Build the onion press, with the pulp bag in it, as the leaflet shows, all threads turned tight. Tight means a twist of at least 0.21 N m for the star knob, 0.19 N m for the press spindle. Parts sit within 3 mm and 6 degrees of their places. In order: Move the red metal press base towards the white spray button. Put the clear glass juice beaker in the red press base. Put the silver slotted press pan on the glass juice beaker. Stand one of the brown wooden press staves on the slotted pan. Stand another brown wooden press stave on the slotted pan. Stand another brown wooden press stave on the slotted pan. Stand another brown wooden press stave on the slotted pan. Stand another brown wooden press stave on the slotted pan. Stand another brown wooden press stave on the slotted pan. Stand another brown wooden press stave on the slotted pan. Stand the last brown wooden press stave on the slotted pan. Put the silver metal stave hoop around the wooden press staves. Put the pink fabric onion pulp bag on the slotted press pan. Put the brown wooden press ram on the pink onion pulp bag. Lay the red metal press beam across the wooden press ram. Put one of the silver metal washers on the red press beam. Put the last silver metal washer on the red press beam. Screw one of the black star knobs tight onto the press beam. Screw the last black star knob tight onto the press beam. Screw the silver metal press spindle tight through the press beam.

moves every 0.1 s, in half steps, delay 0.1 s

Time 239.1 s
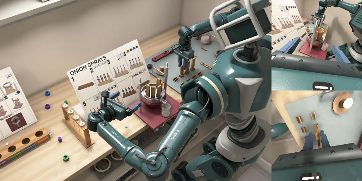C542 R557743568501600500436501577025e629677590 L485712476558520579581500441108e508702381

hold
hold
hold
R499498502500500500494
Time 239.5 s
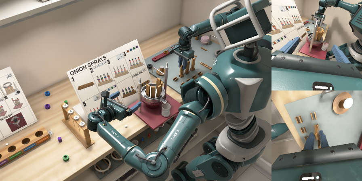C542 R558743568501600500436500577020e629677590 L485712476558520579581500441108e508702381

hold
R500500500500500500495
hold
R500500500500500500497
